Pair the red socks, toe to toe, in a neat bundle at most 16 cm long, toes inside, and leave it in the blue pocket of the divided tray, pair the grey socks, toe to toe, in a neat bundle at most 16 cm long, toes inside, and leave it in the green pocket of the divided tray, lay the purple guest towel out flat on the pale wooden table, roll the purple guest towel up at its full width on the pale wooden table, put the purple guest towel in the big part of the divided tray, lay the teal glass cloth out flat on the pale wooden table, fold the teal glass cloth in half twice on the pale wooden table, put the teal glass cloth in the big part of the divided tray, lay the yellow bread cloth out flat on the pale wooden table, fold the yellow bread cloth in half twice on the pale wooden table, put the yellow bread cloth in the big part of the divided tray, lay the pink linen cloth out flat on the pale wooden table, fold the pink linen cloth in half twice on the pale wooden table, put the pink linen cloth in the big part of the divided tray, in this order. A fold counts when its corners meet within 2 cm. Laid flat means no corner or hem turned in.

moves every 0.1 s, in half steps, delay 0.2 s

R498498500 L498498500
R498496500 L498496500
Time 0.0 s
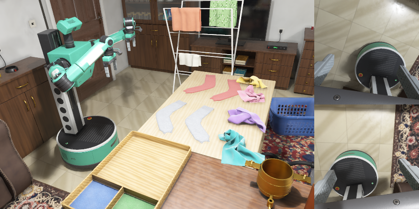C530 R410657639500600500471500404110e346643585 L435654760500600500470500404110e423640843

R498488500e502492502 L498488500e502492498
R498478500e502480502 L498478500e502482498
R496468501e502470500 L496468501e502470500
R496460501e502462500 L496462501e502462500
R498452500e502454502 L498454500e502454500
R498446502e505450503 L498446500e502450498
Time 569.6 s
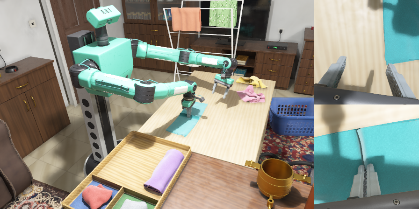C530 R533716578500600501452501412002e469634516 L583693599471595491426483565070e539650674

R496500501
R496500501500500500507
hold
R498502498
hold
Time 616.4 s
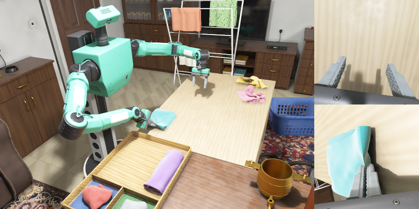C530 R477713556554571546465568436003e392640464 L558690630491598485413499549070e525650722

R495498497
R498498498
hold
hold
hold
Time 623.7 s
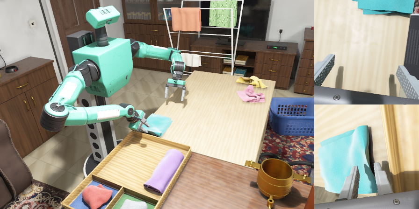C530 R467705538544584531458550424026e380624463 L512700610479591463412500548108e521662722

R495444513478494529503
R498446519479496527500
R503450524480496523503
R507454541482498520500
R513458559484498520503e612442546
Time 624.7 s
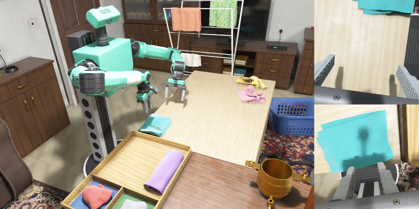C530 R471681557504600502452504412038e429595481 L512700610479591463412500548108e521662722

R502494508498500500505e512498508
R496498499500500500500e500504500
hold
R498498500500500500497
R498500500
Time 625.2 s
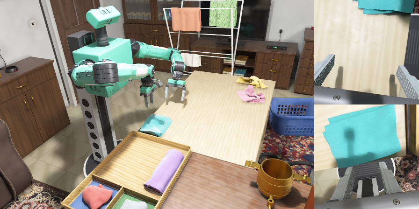C530 R473680562500600499452500412043e434593485 L512700610479591463412500548108e521662722

hold
hold
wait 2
R498500498
R497500497
hold
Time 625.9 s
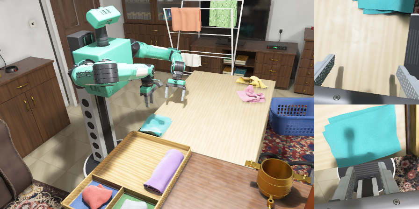C530 R473680562500600499452499412040e434593485 L512700610479591463412500548108e521662722

hold
hold
R500498498502506500504
R501498496502514500505
R505500493500524498500
R506502491500532498503
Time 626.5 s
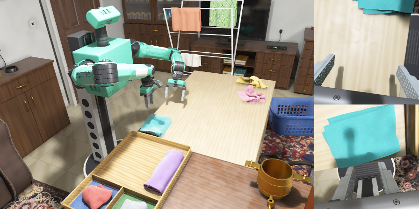C530 R473680561500600500449500414045e433593484 L512700610479591463412500548108e521662722

R506504489500534500500
R503504487500534500503
R501506485500534500500e495498497
R501508485500536500503e495498495
R501512485500536500500e495502495
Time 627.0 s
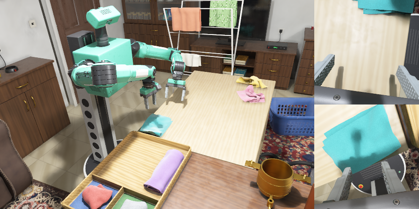C530 R475681558501600500427500431051e432593483 L512700610479591463412500548108e521662722

R499514486500534500504
R499514484500534498500
R499516484500534498503
R499518484500534500500
R499518486500534500503
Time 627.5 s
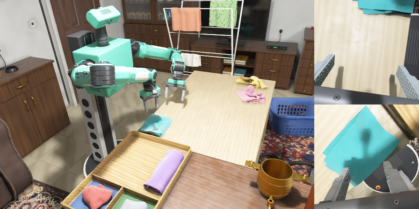C530 R475684555501600499409500458061e430594482 L512700610479591463412500548108e521662722

R497520486500534500500
R497520486500534500503e497508495
R497522484500534500500e497508495
R499522484500534498503e494510493
R496524482500534498500e494514491
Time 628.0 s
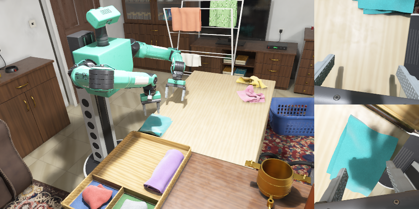C530 R475690551500600499401500487067e429597480 L512700610479591463412500548108e521662722

R496522482500534500504e494514491
R496522482500534500500e496514491
R495524485500534500500e496516493
R495526485500534500500e494516491
R494528481500534500500e492520491
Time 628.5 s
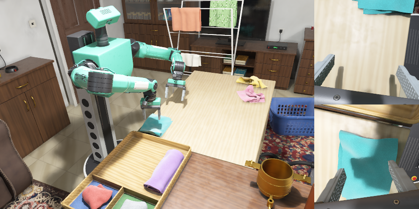C530 R474696547500600499402500518074e428600478 L512700610479591463412500548108e521661722

R491534479500532498500e492522490
R491542477500530498505e494526489
R490540480500528500500
R490530480500526500500
R490522482500516500497
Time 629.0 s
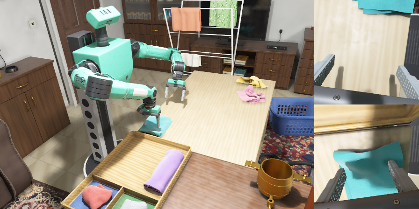C530 R473706542500600499411501546079e426606476 L512700610479591463412500548108e521662722

R490516484
R491512488
R492510490e485522489
R492508490e481528486
R493508487e481528486
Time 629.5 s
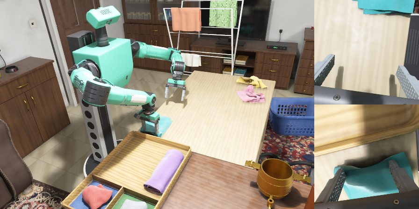C530 R471711537500600499416500554076e422610473 L512700610479591463412500548108e521662722

R493508487
R494508489
R492508490
R494508491
R494506493
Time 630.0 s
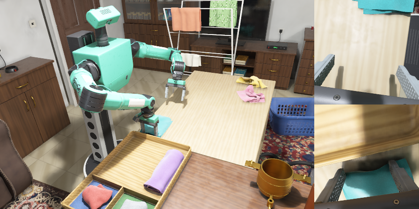C530 R470713534500600499416500554076e418614471 L512700610479591463412500548108e521662722

R495504497
R496500499
hold
hold
hold
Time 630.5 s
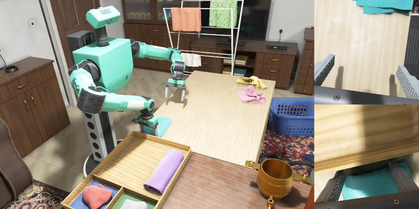C530 R469714533500600499416500554076e417615470 L512700610479591463412500548108e521662722

hold
hold
R498500502
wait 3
R500496500 L493498487502500498491
R500496498 L486498472505500497473
R498492498 L476502454511498494500
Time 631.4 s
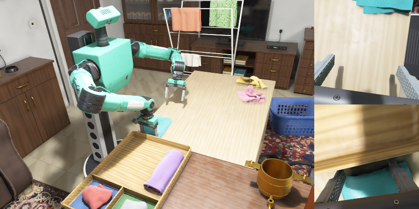C530 R469714533500600499416500554076e418615470 L512700609480591463412500548104e521662721

R498490498 L472506445513496493481
R498484500 L469510441514496491500
R498480500 L471514443514496491482
R498478500 L473516449514496491500
R498476500 L474516454515498493489
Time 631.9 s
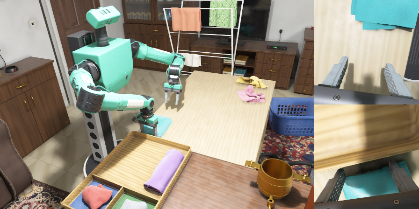C530 R469712533500600499416500554076e416613470 L505702595486595473411500546046e528669699

R498474500 L477518460513498493500e501526420
R498470500 L480520463513498493492e482554426
R498464502 L481528469513496493500e467568433
R499462504 L482532475511496494497e467560444
R499470504 L487532486509498494500e476538464
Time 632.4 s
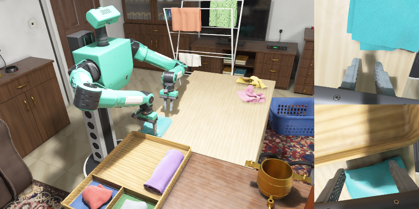C530 R469704533500600499416500554076e414609470 L500708585493599485410500544027e526679679

R500480502 L493526495507500496500e486522481
R500486502 L496522499e492510493
R500492502 L496518499
L500512500
R498496502 L500506500
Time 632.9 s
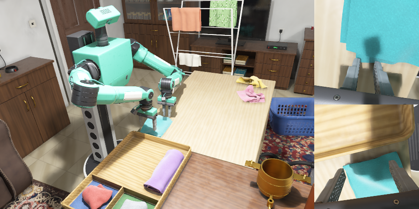C530 R469700533500600500416500554076e413607470 L498715583496599490410500543024e522685674

hold
hold
hold
L498500500505500497500
L497500497515498493500
L495502497517498492500
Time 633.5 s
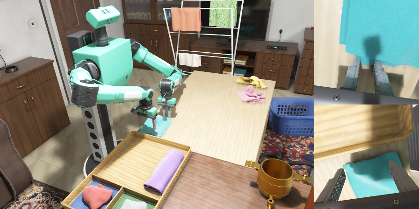C530 R469699533500600499416500554076e413607470 L498716582496599491410500543024e522686673

L496504499
L498504502
L500504502
hold
L498502502
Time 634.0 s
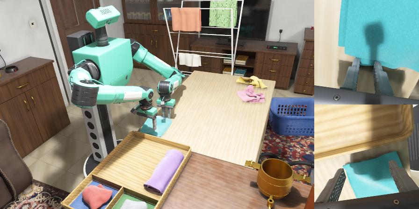C530 R469699533500600499416500554076e413607470 L497716582500600499409500542024e521686668

L500502500
L503502495500502500500
L505502493
L506502491500504500500
L506500491
L506502491500502498500
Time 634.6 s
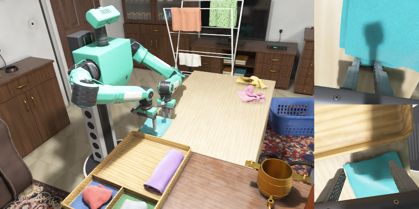C530 R469699533500600499416500554076e413607470 L498716581499600499410500543024e521686667

L506502491500502498500
L506500491
L506500491500504500500
L506502491
L506502491
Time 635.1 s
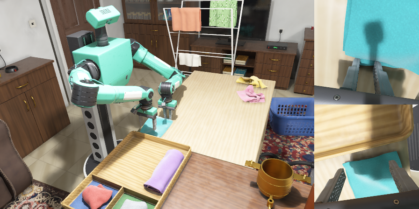C530 R469699533500600499416500554076e413607470 L500716578500600500411500545024e522685664

L507500492498502498500
L507502492498504498500
L507502492500504500500
L505502493
hold
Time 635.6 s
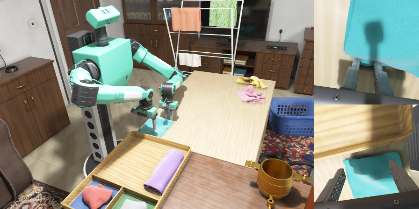C530 R469699533500600499416500554076e413607470 L501716575500600499412500548024e522684663

hold
hold
R500496502500498500500 L500494502
R500492502500496500500 L500486502500500498500
R500486502500492498500 L501476504
R500482502500488498503 L501468506498500498505
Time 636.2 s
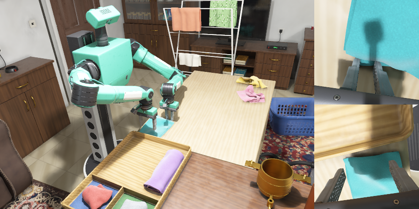C530 R469699533500600500415500553076e413606470 L502716574499600500412500548024e523684662

R501480506500480500500 L501468506496500501500
R502482510500472500495 L504474507495500503506
R501484512500468500500e508488507 L509476512493500504500
R499486515500466500500e509488506 L512476516491500506506
R500484520500464500500e514490507 L513478522489500506500
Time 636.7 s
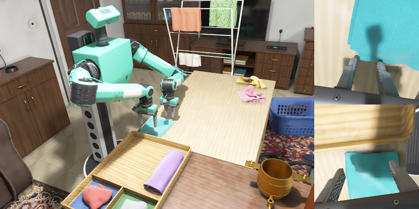C530 R470695534501600500408501538074e413604470 L503709576499600497412501548035e524682664

R501484524500464500500e518492508 L516480525489500504506
R503484524500466500500 L516482527491500504500
R503484526500466500497 L518480527491500506506
R503486526500464500500 L520482526491500506500
R503486526500466500500 L520482526489500504506
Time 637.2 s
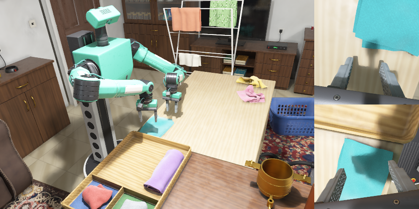C530 R470691539501600500400501507074e416602473 L507704581494599488412501548052e525681675

R503486526500466500500 L520484526489500504500
R503486526500464500500 L518486525491500506505
R501488524500464500500e521490514 L516490519493500506500
R503490522500466500503 L514492516495502503505
R502490520500466500500 L514492516494502501500
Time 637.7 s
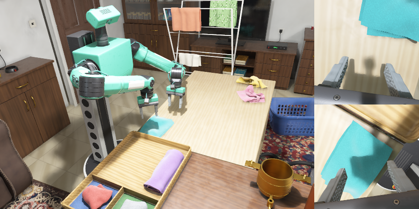C530 R472688545501600500403501475071e422600475 L512700587489597479412500548064e525680686

R500490520500466500494 L514490516495502503505
R500490520500466500500 L514490516
R502490518500464500500 L513490514497502503504
R501492516500464500500 L515492511496502501500
R501492516500466500500 L519494510496500501505
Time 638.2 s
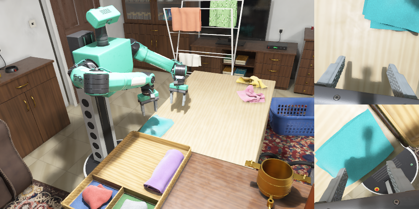C530 R472686550500600500415501447068e426599478 L516698591486596476413500549078e525678692

R502494518500466500500e517496511 L516494509497500503500
R502494520500466500503e517496513 L516496509497502503505
R502494520500466500500e517498511 L516496509494502501500
R502494518500466500496e516500509 L514494509
R501494514500472500500 L512496508496502501500
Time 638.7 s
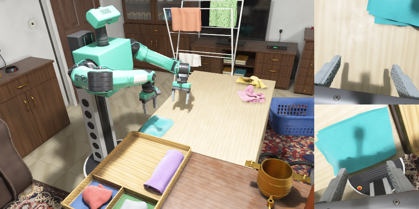C530 R474684555500600500436500423071e430598480 L521697594484595472414500551088e524678696

R500496508500480500500 L507498505
R499496504500490500500 L505500503498500502500
L500498500500500500506
L498498500500500500500
L496498501500500500497
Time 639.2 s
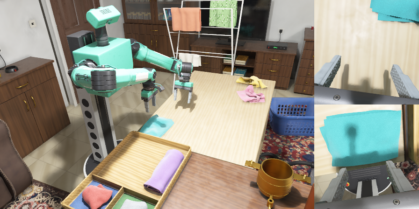C530 R474683557500600500452500412067e431598481 L524697595483594470414501551088e524677698

L498498500
hold
hold
hold
R495500497500506500503
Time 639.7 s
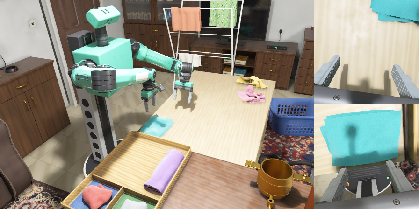C530 R474683557500600500451500413067e431598481 L524697595483594470414501551090e524677698

R495502495500514500497
R494506489500524500500
R495510485500532500500
R492510483500536498500
R493510485500536498500
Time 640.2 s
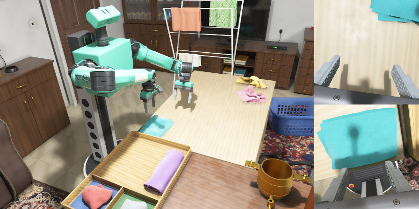C530 R473685555500600500438500421064e430599480 L524697595483594470414501551090e524677698

R493512485500536500500e489502494
R495514485500534500496
R495512485500534500500
R495514485500534500500
R495516485500536500500
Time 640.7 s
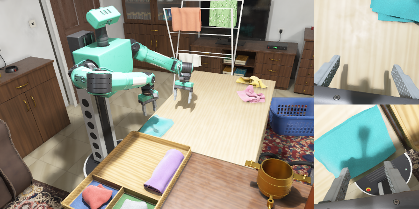C530 R472688551500600500417500445060e426600478 L524697595483594470414501551090e524677698

R493516485500536500500
R493516485500536500500
R491518486500534500496
R493520487500534500500e495508495
R495520487500534500500
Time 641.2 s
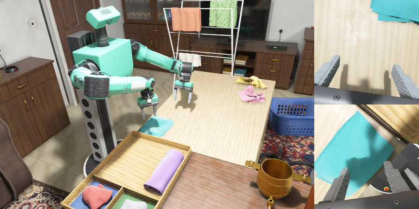C530 R471693547500600500403500474056e424603475 L524697595483594470414501551090e524677698

R497518484500536498500
R494520483498536500497
R492520483498534500507
R493520485500534500500
R495520485500536500500
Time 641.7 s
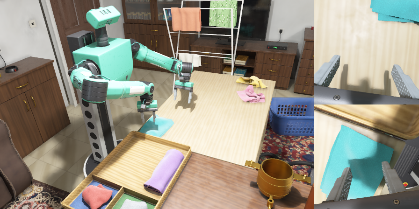C530 R470698543500600500400500505053e422606474 L524697595483594470414501551090e524677698

R496522482500536500500
R496524480500534498500e491512494
R495528478500534498503
R496528482500536500500
R495530487500534500495
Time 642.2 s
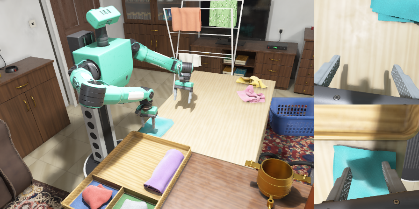C530 R469705539501600500407501536056e419610472 L524697595483594470414501551090e524677698

R496528493500528500500
R497526497500522500500
R500522500
R500520500500504500500
R498514502
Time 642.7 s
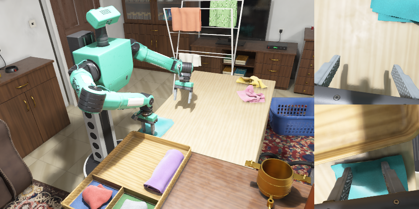C530 R468712536500600500418500557051e418615471 L524697595483594470414501551090e524677698

R497510503
hold
hold
hold
R498502500
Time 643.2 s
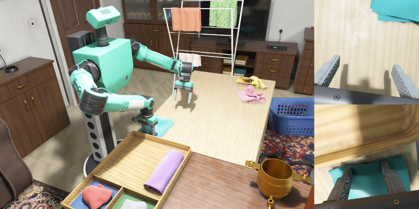C530 R468715537500600500418500557051e419617471 L524697595483594470414501551090e524677698

R498506500498500498500
R498508500
hold
R500504500
hold
R497502503500502500500
R491502506500504500500
R488502511500506500500
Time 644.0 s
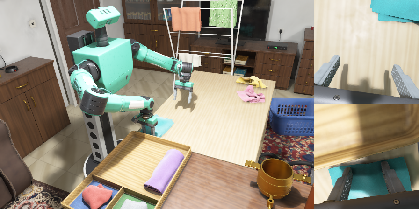C530 R468716537500600499418501557051e420618471 L524697595483594470414501551090e524677698

R486502513500506500500
R486502513500506500500
R486502511500506500500
R486502511500506500500
R486502513500506500500
